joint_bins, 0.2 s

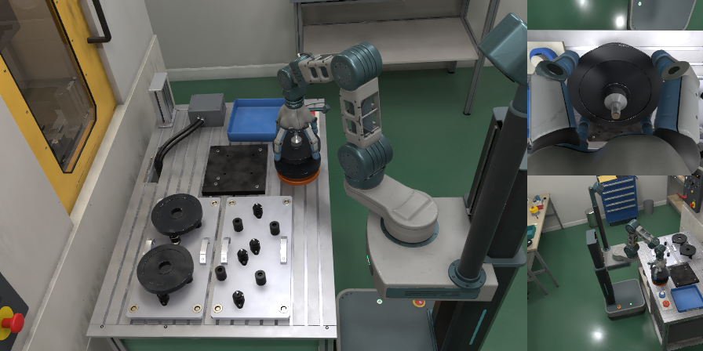R joints 43 5 2 125 0 53 -94, 380 -335 122, 0 0 -100, 69 72 0, 154, tips 0 -85 158, 86 0 158, 0 88 158, -87 0 159. Torso joints 590. Base. Camera 304 899 1203, 11 -70 -70, -99 -7 -9

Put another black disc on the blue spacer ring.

128 128 130 130 128 124 128 221 128 128 128 128 128 128 128 128 128 128 128 128 128 128 128 128
